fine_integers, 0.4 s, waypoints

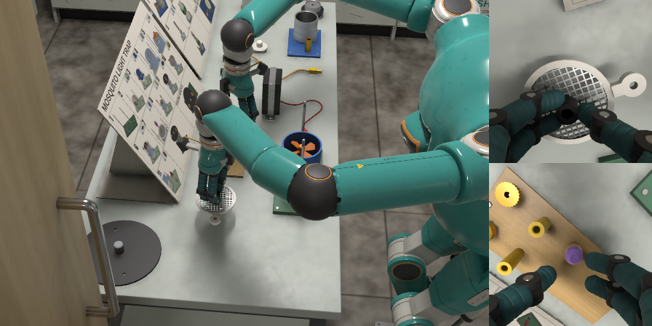R 556 -113 85, 0 0 -100, -70 71 0, 24, tips 0 -21 146, 12 21 147, -12 20 147. L 581 119 72, 0 -1 -100, -33 -94 1, 11, tips 0 14 145, 12 -13 146, -12 -15 146. Base. Camera 444 1130 1140, 5 -72 -69, -100 -8 1
55563,-11289,8481,-11857,29080,-38,2429,0,-2103,14564,1152,2059,14655,-1151,2014,14680,58070,11878,7190,30896,-5231,21,1053,0,1375,14494,1152,-1313,14592,-1151,-1463,14625,0,0,0

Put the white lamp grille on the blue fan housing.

55536,-11292,8492,-11859,29079,-39,2410,0,-2186,14519,1151,2042,14672,-1152,2004,14685,52997,9106,15523,30833,-5763,-9,0,0,429,14079,1151,-767,14386,-1151,-723,14321,0,1,1
